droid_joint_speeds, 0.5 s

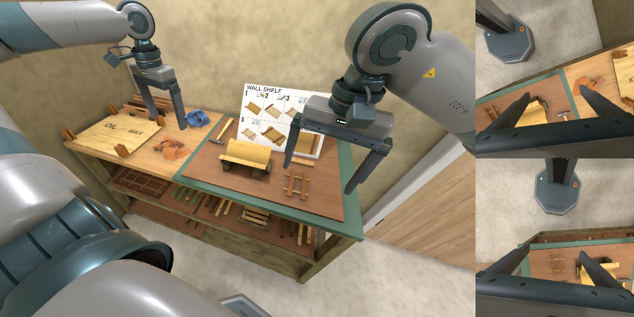R joints 91 7 -62 112 -78 115 -72, 442 32 305, 0 0 -100, 0 100 0, 128. L joints -3 110 13 115 112 -91 28, 427 512 301, 0 0 -100, 0 100 0, 128. Torso joints 680. Base. Head 32 44. Camera 126 45 609, 61 38 -70, 53 -84 0

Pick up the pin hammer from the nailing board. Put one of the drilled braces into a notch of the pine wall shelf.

[-0.01, 0.02, 0.01, 0.01, 0.00, 0.00, -0.01, 0.00, -0.02, 0.03, 0.02, 0.01, 0.01, 0.02, 0.02, 0.00, 0.000, 0.003, 0.221, 0.376, 0.00, 0.00]
